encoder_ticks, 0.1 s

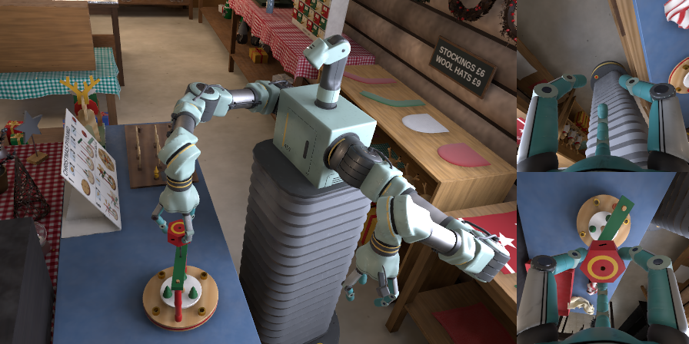R joints 105 -12 -98 53 -107 109 55, 533 129 291, 1 0 -100, -90 44 -1, 52, tips 0 -34 146, 30 16 146, -30 17 146. L joints 111 104 -80 127 -141 155 -46, 223 496 309, 1 -1 -100, 99 -11 1, 55, tips 0 36 147, 31 -18 147, -30 -18 147. Torso joints 457. Base. Camera 798 874 1066, -44 -68 -59, -87 48 10
3243,1913,934,2655,826,3294,2674,52,0,-34,146,30,16,146,-30,17,146,3308,3228,1136,3498,442,3816,1525,55,0,36,147,31,-18,147,-30,-18,147,457,0,0,2048

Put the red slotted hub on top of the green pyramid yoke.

3229,1893,932,2630,824,3283,2667,37,0,-17,141,11,4,139,-11,3,138,3309,3227,1136,3499,442,3817,1527,54,0,36,146,30,-18,146,-30,-17,146,457,0,0,2048
